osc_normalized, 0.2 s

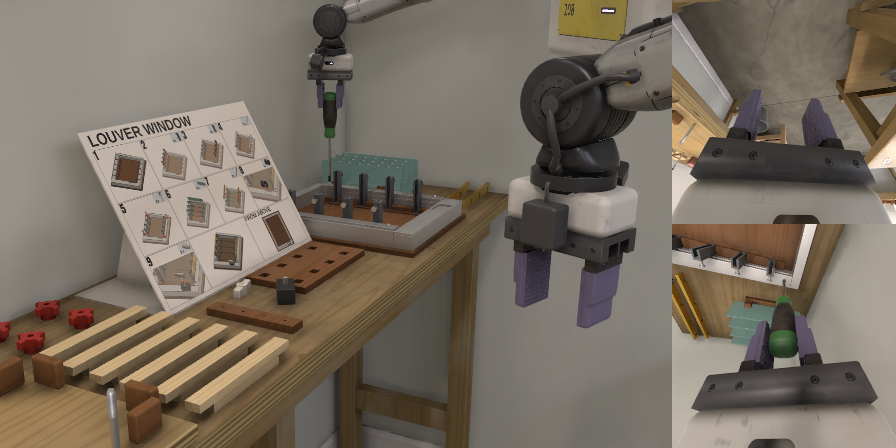R 366 -694 235, 1 -1 -100, 98 -19 1, 29. L 266 401 200, 0 1 -100, -58 82 0, 52. Base. Camera 527 1003 453, -10 -95 -28, -99 10 0

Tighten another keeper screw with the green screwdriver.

[0.008, -0.006, -0.001, -0.005, 0.007, 0.624, 0.99, 0.000, 0.000, 0.000, 0.000, 0.000, 0.000, -0.10, 0.000, 0.000, 0.000]
